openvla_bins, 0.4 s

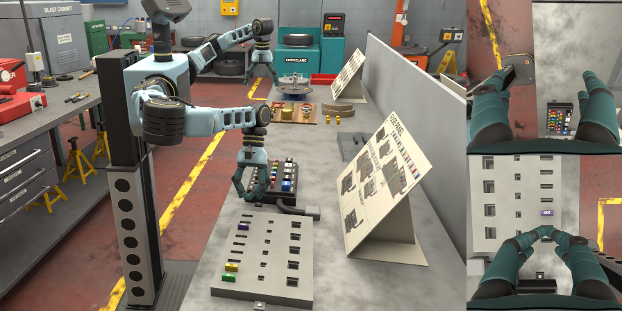R 45 109 1025, -7 100 -1, -98 -7 18, 0, tips 19 -3 130, 19 6 132, -19 26 131, -19 -26 131. L 119 -312 1560, 1 91 40, 98 7 -18, 112, tips 19 66 131, 19 -66 131, -19 -66 131, -19 66 131. Base. Camera 1473, -1 -92 -40

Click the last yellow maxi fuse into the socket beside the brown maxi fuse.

111 160 61 128 128 128 0 128 128 128 128 128 128 128 128 128 128 128 128 128 128 128 128 128 128 255 128 128 128 128 128 128 128 128 128 128 128 128 128 128 128
